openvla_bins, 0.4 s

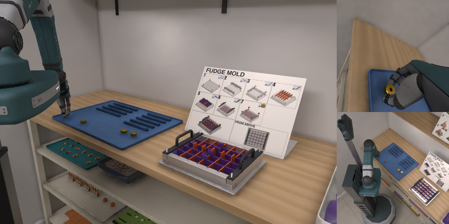R -499 8 1284, 0 95 33, -11 -32 94, 20, tips 15 30 124, 23 66 125, 6 65 125. Base. Camera 1309, 0 -95 -33

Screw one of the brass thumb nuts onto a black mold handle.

151 112 112 128 139 131 15 128 129 128 128 128 128 128 128 128 128 128 128
